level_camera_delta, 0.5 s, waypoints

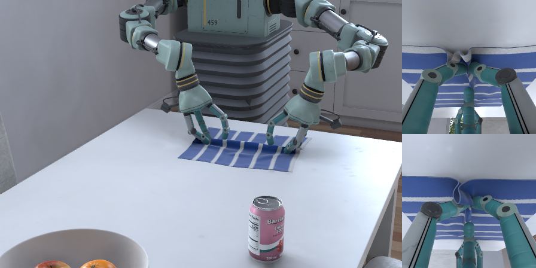R 14 641 1713, 33 94 -13, 73 -16 67, 26, tips 0 -7 146, 7 7 146, -40 23 147. L 221 640 1641, -33 94 9, 17 16 -97, 25, tips 0 7 146, 7 -7 147, -38 -22 146. Camera 657, 0 34 94, 100 1 0

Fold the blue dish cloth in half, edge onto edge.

R500504501501500500506t500517491i491490493m488507500 L501504501502500499494t500501500i500503499m507505500
